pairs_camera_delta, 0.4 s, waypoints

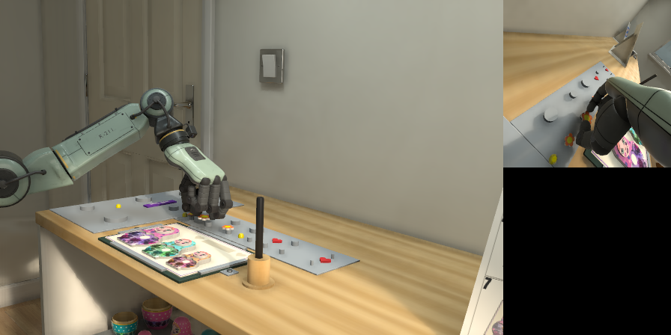R -100 110 1184, -3 98 17, 80 13 -58, 11, tips 23 34 129, 23 77 131, 8 53 82, -13 50 73. Camera 1140, 3 -98 -18

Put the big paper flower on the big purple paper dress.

position x=-12 y=-10 z=-15 grip=-3 thumb thumb_x=+0 thumb_y=+1 thumb_z=-1 index index_x=+0 index_y=-3 index_z=-1 middle middle_x=+0 middle_y=+0 middle_z=+0 ring ring_x=+0 ring_y=+0 ring_z=+1
